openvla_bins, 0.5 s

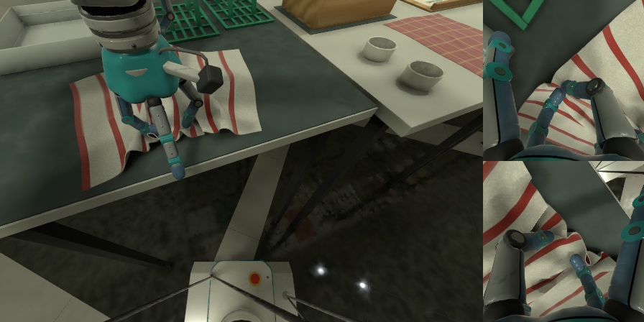R -112 -55 294, -2 53 85, -94 28 -20, 31, tips 0 -24 122, 94 0 110, 0 21 122, -94 0 110. L -171 -247 376, -1 53 85, 94 -28 19, 0, tips 0 6 120, 77 0 121, 0 -6 120, -76 0 122. Base. Head 0 56. Camera 226, 0 -56 -83

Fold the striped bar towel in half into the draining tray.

129 127 127 128 128 128 31 128 134 126 127 128 129 128 121 125 129 128 129 128 128 128 128 128 128 1 128 128 128 128 128 128 128 128 128 128 128 128 128 128 128 128 128
